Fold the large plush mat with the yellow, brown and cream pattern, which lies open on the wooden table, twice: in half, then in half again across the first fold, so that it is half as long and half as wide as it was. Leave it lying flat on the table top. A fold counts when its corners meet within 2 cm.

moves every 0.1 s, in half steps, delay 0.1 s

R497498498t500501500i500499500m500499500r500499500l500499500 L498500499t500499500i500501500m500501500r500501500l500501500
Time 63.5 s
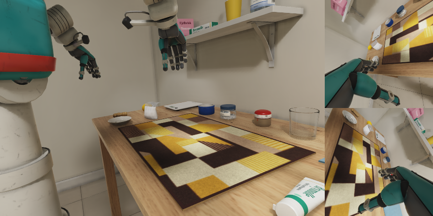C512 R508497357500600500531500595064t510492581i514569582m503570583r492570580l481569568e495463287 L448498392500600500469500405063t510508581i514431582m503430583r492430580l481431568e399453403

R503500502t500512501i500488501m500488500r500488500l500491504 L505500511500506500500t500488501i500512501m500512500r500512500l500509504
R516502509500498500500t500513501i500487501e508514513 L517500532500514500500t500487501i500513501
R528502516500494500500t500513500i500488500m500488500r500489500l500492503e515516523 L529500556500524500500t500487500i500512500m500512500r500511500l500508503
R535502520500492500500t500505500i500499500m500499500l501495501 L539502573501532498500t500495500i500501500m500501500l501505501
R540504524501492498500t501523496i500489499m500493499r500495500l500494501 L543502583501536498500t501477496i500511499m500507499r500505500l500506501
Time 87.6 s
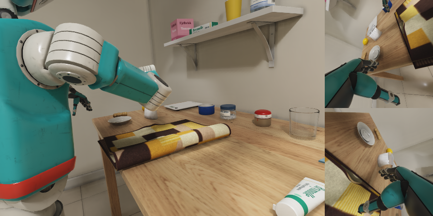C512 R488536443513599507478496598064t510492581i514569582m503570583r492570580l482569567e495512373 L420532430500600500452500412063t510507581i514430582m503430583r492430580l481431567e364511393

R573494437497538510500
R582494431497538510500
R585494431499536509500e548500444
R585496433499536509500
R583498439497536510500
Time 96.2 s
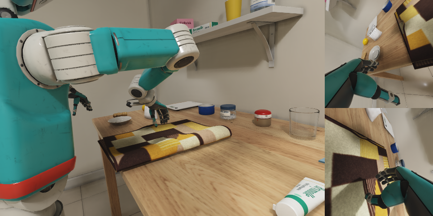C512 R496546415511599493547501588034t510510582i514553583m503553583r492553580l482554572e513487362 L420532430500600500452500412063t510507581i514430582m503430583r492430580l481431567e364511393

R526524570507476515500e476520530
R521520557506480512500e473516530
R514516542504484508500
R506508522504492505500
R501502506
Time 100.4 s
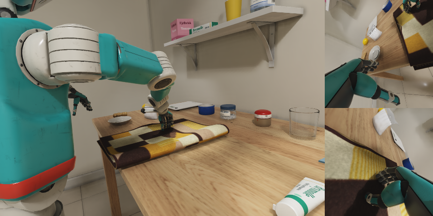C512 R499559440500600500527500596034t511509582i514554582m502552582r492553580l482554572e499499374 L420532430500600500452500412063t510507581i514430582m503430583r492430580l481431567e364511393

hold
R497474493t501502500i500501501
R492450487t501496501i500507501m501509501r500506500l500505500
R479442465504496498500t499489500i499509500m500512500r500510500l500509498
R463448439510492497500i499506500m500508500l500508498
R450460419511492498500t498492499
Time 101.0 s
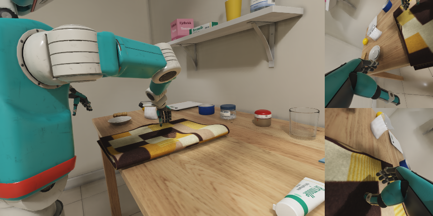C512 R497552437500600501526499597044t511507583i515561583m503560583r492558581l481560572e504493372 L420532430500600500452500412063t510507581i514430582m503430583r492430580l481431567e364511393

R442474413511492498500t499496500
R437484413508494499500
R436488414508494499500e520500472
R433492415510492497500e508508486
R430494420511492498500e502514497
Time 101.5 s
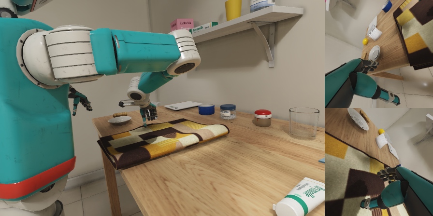C512 R483545417502599510519490598055t510498582i514563583m503563583r492563580l482563571e514490360 L420532430500600500452500412063t510507581i514430582m503430583r492430580l481431567e364511393

R430498440515498496500
R434502462522504494500
R439506483527512493500
R443510493530516492500
R445512497530518492500
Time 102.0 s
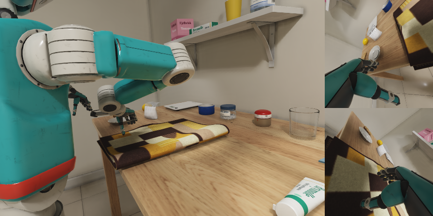C512 R468544404506597524518475595055t510498582i514563583m503563583r492563580l482563571e509497366 L420532430500600500452500412063t510507581i514430582m503430583r492430580l481431567e364511393

R448514500530518492500e424550544
R452514498530518492500e428554527
R457512494530516492500e448596480
R469510488526522492500e461632427
R486512482520528490500e456624411
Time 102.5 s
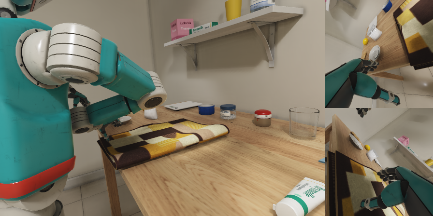C512 R453548405519585550530447579055t510498582i514563583m503563583r492563580l482563571e492515373 L420532430500600500452500412063t510507581i514430582m503430583r492430580l481431567e364511393

R491512479517532487500e444592420
R486512478515532489500e437566434
R486510478514530491500e437546447
R488508479513526492500e444532457
R491506481510522493500e456520468
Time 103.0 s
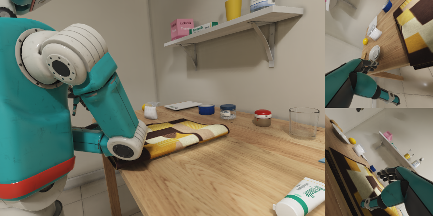C512 R450550401538575553542434562055t510498582i514563583m503563583r492563580l482563571e478538354 L420532430500600500452500412063t510507581i514430582m503430583r492430580l481431567e364511393

R495504484508516496500e466512475
R497502490504510498500e481506486
R501500496503504500500
hold
R501498498
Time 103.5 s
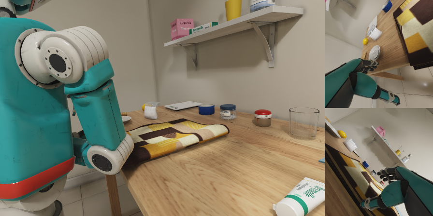C512 R448552397550570552548428551055t510498582i514563583m503563583r492563580l482563571e470541348 L420532430500600500452500412063t510507581i514430582m503430583r492430580l481431567e364511393

hold
hold
hold
R503498500
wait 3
R502510497
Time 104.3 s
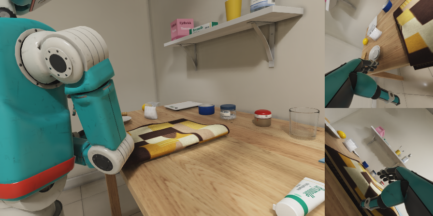C512 R448551398550570552548428550055t510498582i514563583m503563583r492563580l482563571e471541348 L420532430500600500452500412063t510507581i514430582m503430583r492430580l481431567e364511393

R502522497e495504489
R504532498e490508480
R503538500e488508476
R508540503e488506479
R514536508e493504483
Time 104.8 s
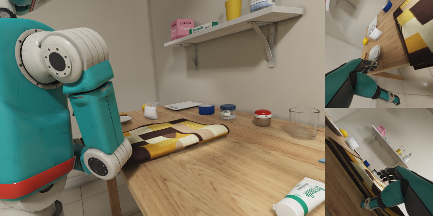C512 R449558398550570552548428550055t510498582i514563583m503563583r492563580l482563571e469542344 L420532430500600500452500412063t510507581i514430582m503430583r492430580l481431567e364511393

R517524510e497502490
R516510509t500505500i500495500m500495500r500494500l500495501e501500496
R514496508t500504500i500499500m500500499r500495500l500497501
R514482505t500508501i500497501m500498500r500495500l500497501
R515476506t500507500i500492500m500491500r500492500l500493500
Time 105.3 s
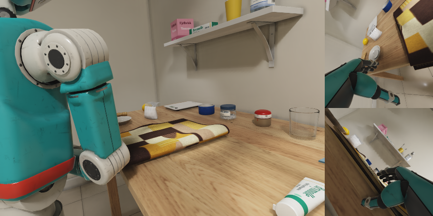C512 R452563400550570552548428550049t510502582i514560583m503560583r492559580l482558572e469543342 L420532430500600500452500412063t510507581i514430582m503430583r492430580l481431567e364511393

R517478507t500510499i500490499m500488500r500488500l500490500
R512486504t500507499i500493499m500488500
Rt500496500i500496500m500495500r500495500l499499499
Rt499497500i500495500m500495500r500498500l500499499
Rm500495500r500495500l500496500
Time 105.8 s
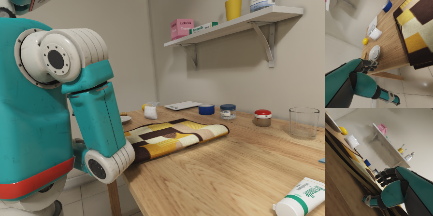C512 R455559402549570552548428551036t511505582i514552583m503549583r492548580l482548572e471543342 L420532430500600500452500412063t510507581i514430582m503430583r492430580l481431567e364511393

Ri500494500m500494500l500495500
Rt499500500i500495500m500495500r500494500l500495500
Ri500495500m500494500r500494500l500495500
Ri500494500m500494500r500494500l500495500
Ri500495500m500494500r500494500l500495500
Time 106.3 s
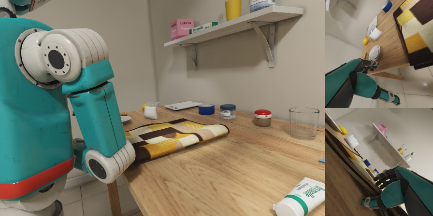C512 R455559402550570552548428550033t511501582i514544583m503542583r492542581l482544572e471543342 L420532430500600500452500412063t510507581i514430582m503430583r492430580l481431567e364511393

Ri500495500m500494500r500494500l500495500
Rt499500500i500494500m500494500r500494500l500495500
Ri500494500m500494500r500494500l500495500
Ri500494499m500494499r500495499l500495500
Ri500493498m500495499l501495500
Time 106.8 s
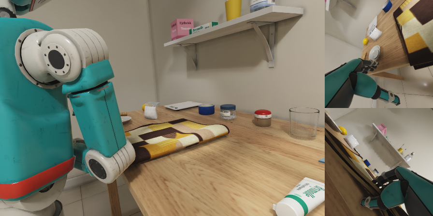C512 R455559402550570552548428550024t511500582i514536583m503533584r492532581l482535572e471543342 L420532430500600500452500412063t510507581i514430582m503430583r492430580l481431567e364511393

Rt499505500i500497499m500497498
Rt500511500i499496498m501497497r500499500
Rt500512500i499496498m501496498
Rt500511500m501496499
R503498500t500513499i500496498m500496499
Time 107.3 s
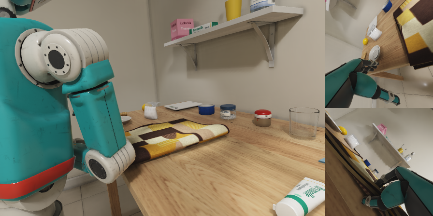C512 R455559402550570552548428550016t511503582i513528581m503529582r492529580l482530572e471543342 L420532430500600500452500412063t510507581i514430582m503430583r492430580l481431567e364511393

Rt500514499
hold
hold
R510478503497500508500t500515499
R520452507492500514500
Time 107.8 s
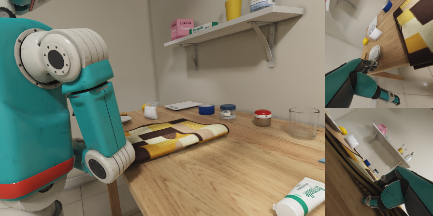C512 R455559402550570552548428551014t511503582i514526580m502528582r492528580l483530572e471543342 L420532430500600500452500412063t510507581i514430582m503430583r492430580l481431567e364511393

R534432515489500522500
R543422519487500525500t500514498
R552418523487500525500t500513498
R560422526487500525500t500514498e531482540
R567432531487500525500t500516498i499497499m501498499
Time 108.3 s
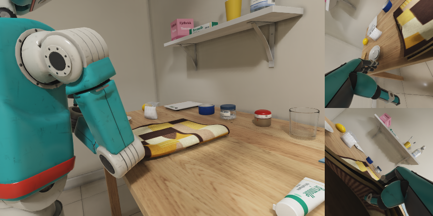C512 R464543406535582544560444557009t511507582i514526580m503527582r492528580l483530572e477541345 L420532430500600500452500412063t510507581i514430582m503430583r492430580l481431567e364511393

R574442534488500523500t501520496i499496497m501497498
R579452538489500522500t501522495i498495497
R582462537489500519500t501524494i499492495m500496497
R580472536490500517500
R573480533492500514500t501525493i498491495
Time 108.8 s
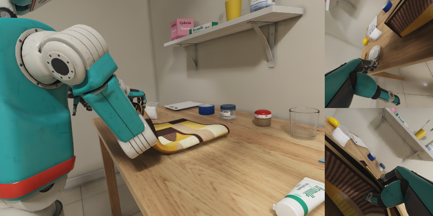C512 R480530415519592535569462562008t511509582i514527580m503526582r492528580l483530572e485535355 L420532430500600500452500412063t510507581i514430582m503430583r492430580l481431567e364511393

R559488528495500511500m501496498
R543494519496500509500
R526496509t500522495i499493496
Rt500516497i499496498m500499499
Rt499514498i499497499m500499500
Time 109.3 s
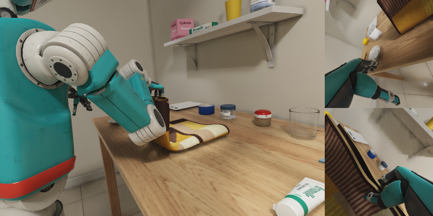C512 R495526422508595529572474564008t511509582i513527580m503526582r492528580l483530572e490530359 L420532430500600500452500412063t510507581i514430582m503430583r492430580l481431567e364511393

hold
hold
Ri500496498
Rt499514498
hold
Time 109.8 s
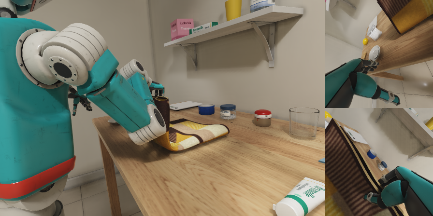C512 R495526422509595530572474564009t511508582i512528581m503526582r492528580l483530572e490530359 L420532430500600500452500412063t510507581i514430582m503430583r492430580l481431567e364511393

hold
hold
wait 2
Re505500506 L501504498e506512502
Re506504512 L501512498e508524503
Re505510516 L500522497e509534501
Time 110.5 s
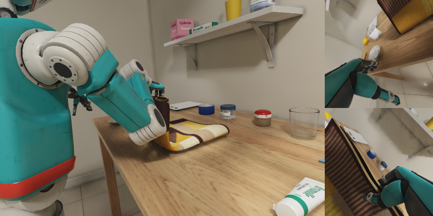C512 R495526422508595530572474564009t511508583i512527581m503526582r492528580l483530572e490531359 L420532430500600500452500412063t510507581i514430582m503430583r492430580l481431567e364512393

R501496498e504514522 L500528497500500500500e508540503
Re504518525 L500532497e508544503
Re503520527 L501536498e508548503
Re502520528 L501538498e508550503
R501498496e504518528 L500538497e506548505
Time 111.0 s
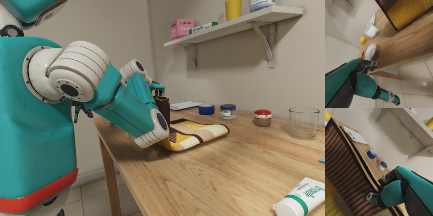C512 R496526423508595529572474564009t511508583i512527581m503526582r492528580l483530572e492535364 L420540430500600500453500412063t510507581i514430582m503430583r492430580l481431567e365522393

Re504516528 L500536497e506546505
Re502514524 L501532496e506542505
Re500510520 L501526496e508536503
R500500497e501508513 L500520497e506528502
Re501504508 L500512497e506518502
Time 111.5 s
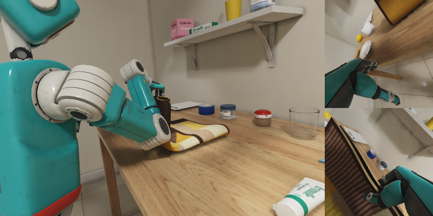C512 R496526422509595530572474564009t511508583i512527581m503526582r492528580l483530572e492539370 L420549430500600500453500412063t510507581i514430582m503430583r492430580l481431567e366533394

Le506510502
hold
hold
R523506509499500502500
R546516521496500505500
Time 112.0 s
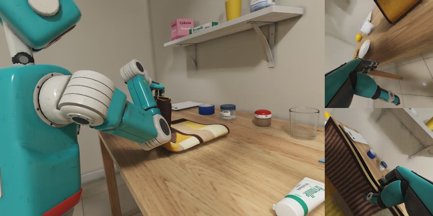C512 R495526422509595530572474564009t511508583i512527581m503526582r492528580l483530572e493540371 L420551430500600500453500412063t510507581i514430582m503430583r492430580l481431567e366535393

R568526532495500506500
R581534539495500506500t499516497i500495498m501499499
R584542541495500506500t500519496i500494497m501498498
R582550540t500521495i499493496
R579558538499500502500t500523494i498492495m500496497 L500498497
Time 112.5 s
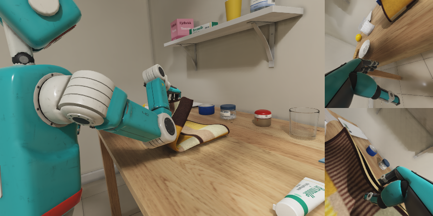C512 R510532430504596526574479565009t512508582i514528581m503526582r492528580l483530572e497538370 L420551430500600500453500412063t510507581i514430582m503430583r492430580l481431567e366535393

R574562534t500524493i497491494
R567560531t500525493i497490494
R559554528m501495497
R548542522
R534532515
